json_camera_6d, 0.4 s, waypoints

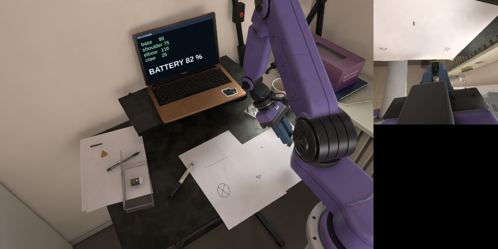R 316 39 829, 58 79 22, 63 -60 49, 18. Camera 737, -9 -68 -73
{"arm": {"position": [0.316, 0.039, 0.829], "rotation": [-0.517, 0.140, 0.845, 0.633, -0.602, 0.487], "gripper": 0.018}}

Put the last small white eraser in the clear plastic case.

{"arm": {"position": [0.204, 0.063, 0.810], "rotation": [-0.812, -0.024, 0.583, 0.441, -0.680, 0.586], "gripper": 0.012}}
